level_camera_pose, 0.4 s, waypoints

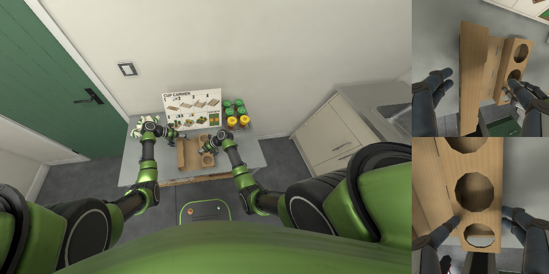R 13 885 377, -12 99 -1, 98 12 15, 70, tips 0 -45 144, 12 43 145, -12 43 145. L -172 817 436, 34 94 6, 93 -35 14, 98, tips 0 59 145, 12 -57 147, -12 -57 147. Base. Head -6 60. Camera 1716, 0 87 50, 100 0 0
R503721344488599499598512515070t500500500i500500500m500500500 L457704359534594506593465514098t500500500i500500500m500500500 B500500500 E500500

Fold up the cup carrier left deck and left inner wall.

R503724344492600499599508515056t500520499i500483498m500485498 L452701358536593505592464514099t500500501m500499499 E496495
